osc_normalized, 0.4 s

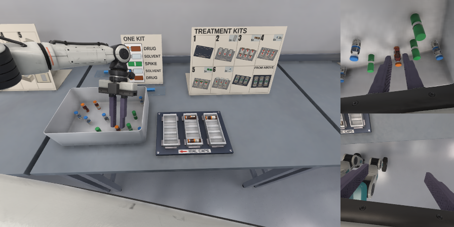R 290 -329 322, 0 0 -100, 0 -100 0, 128. L 391 266 49, -64 -1 -77, 2 -100 0, 25. Base. Head 10 52. Camera 144 13 488, 60 11 -79, 17 -98 0

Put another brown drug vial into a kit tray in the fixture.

[0.000, 0.000, 0.000, 0.000, 0.000, 0.000, -1.00, -0.002, 0.002, -0.070, -0.013, 0.001, 0.000, 0.85, 0.000, 0.000, 0.000, 0.000, 0.000]
